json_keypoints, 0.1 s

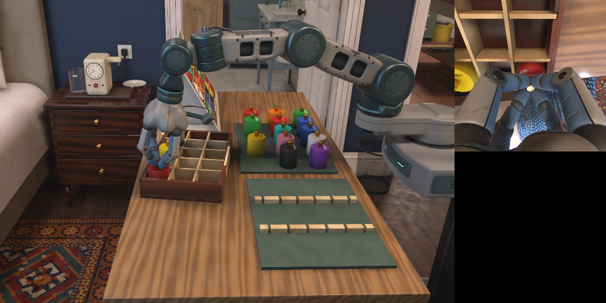R 794 115 89, 18 -2 -98, 78 61 13, 8, tips 0 -14 156, 14 0 156, 0 14 156, -13 0 156. Base. Camera 684 1111 585, -5 -90 -43, -100 4 2
{"arm": {"points": [772.2, 117.7, 206.8, 783.1, 106.3, 87.0, 805.2, 123.4, 90.7], "thumb": [0.0, -13.6, 155.9], "index": [14.1, 0.0, 155.8], "middle": [0.0, 13.6, 155.6], "ring": [-12.9, 0.0, 156.2]}, "base": [0.0, 0.0, 0.000]}

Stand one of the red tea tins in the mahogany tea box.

{"arm": {"points": [772.2, 117.3, 205.1, 786.1, 108.4, 85.8, 801.8, 120.5, 88.5], "thumb": [0.0, -5.0, 151.1], "index": [-0.8, -1.0, 147.8], "middle": [0.0, -0.3, 147.7], "ring": [1.1, -1.0, 148.9]}}
